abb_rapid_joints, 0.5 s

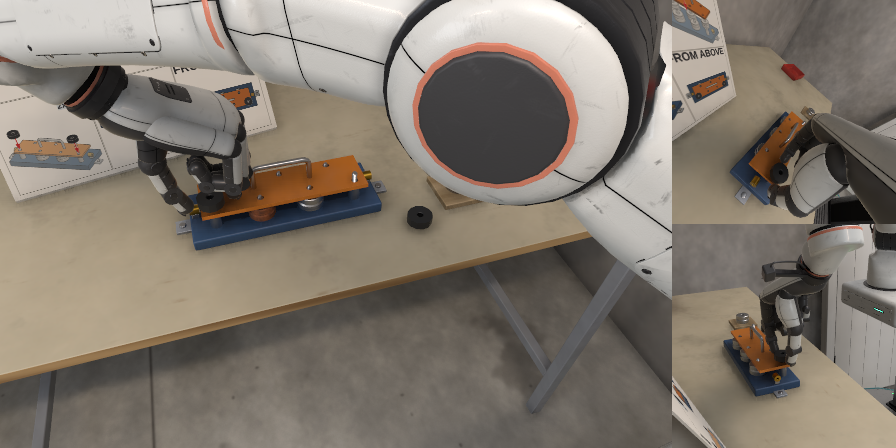R joints -41 56 48 -71 122 86, 640 342 76, 0 0 -100, 7 -100 0, 25, tips 21 34 177, 22 99 178, 9 62 105, -14 57 94, -30 56 84. Torso joints 465. Camera 139 359 507, 65 -25 -72, -36 -93 0
MoveAbsJ [-40.6,55.8,48.4,-71.2,121.9,86.2], vmax, fine, tool0;
g_MoveTo 24.8;
Set_thumb [21.3,34.2,176.9];
Set_index [21.8,99.0,178.5];
Set_middle [9.3,61.7,104.8];
Set_ring [-14.0,57.4,93.5];
Set_little [-30.0,55.5,84.4];
Set_torso [464.9];

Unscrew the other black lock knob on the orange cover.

MoveAbsJ [-40.6,55.7,48.5,-71.1,121.9,86.2], vmax, fine, tool0;
g_MoveTo 12.3;
Set_thumb [21.4,42.8,176.9];
Set_index [21.9,87.7,178.6];
Set_middle [9.3,61.6,104.6];
Set_ring [-14.1,57.8,93.1];
Set_little [-29.6,55.6,84.6];
